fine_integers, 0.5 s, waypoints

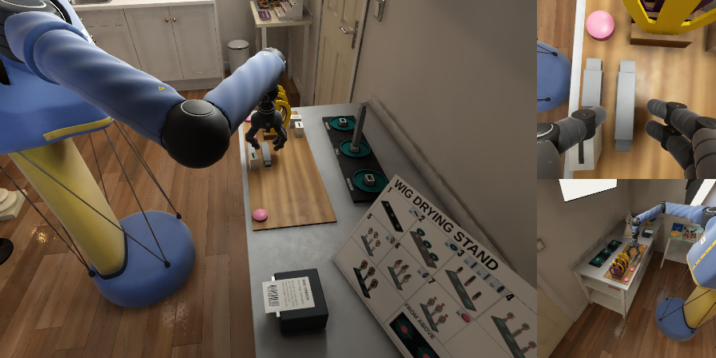R 658 -291 873, 6 24 -97, 97 -26 0, 50, tips 0 -37 176, 15 35 178, -15 36 178. Base. Camera 335 -1175 1556, 25 69 -68, 93 -37 -2
65761,-29132,87318,-23597,-18155,-2950,4955,0,-3676,17626,1517,3496,17772,-1517,3561,17828,0,0,0

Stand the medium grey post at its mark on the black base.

65705,-29020,84784,-23563,-18207,-2872,3466,0,-2833,17555,1517,2838,17729,-1517,2755,17755,2,3,-1
